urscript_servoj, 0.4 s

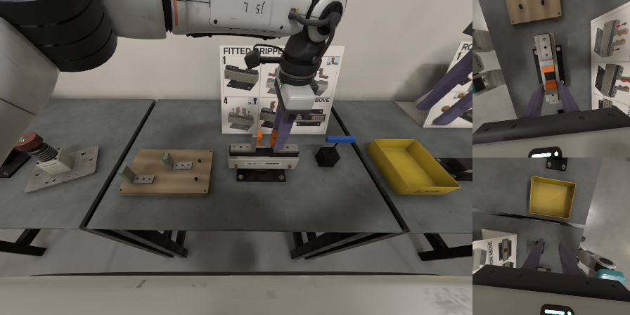R joints 146 63 -129 90 -67 102 -68, 427 -422 1098, 0 0 -100, -100 1 0, 40. L joints 114 -12 -108 63 -59 82 -22, 451 -114 991, 1 0 -100, 100 -1 1, 36. Torso joints 339. Base. Head 0 52. Camera 145 0 1301, 62 0 -79, 0 -100 0
servoj([2.5427, 1.0996, -2.2509, 1.5685, -1.1768, 1.7869, -1.1929]) # right
rq_move(176) # right
servoj([1.9930, -0.2049, -1.8803, 1.1025, -1.0230, 1.4283, -0.3828]) # left
rq_move(182) # left
set_torso([0.339])
set_base([0.000, 0.000, 0.0000])
set_head([-0.0015, 0.9080])

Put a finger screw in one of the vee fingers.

servoj([2.0024, -0.2047, -1.8728, 1.0966, -1.0178, 1.4404, -0.3858]) # left
rq_move(171) # left
set_base([0.000, 0.000, 0.0001])
set_head([-0.0018, 0.9056])
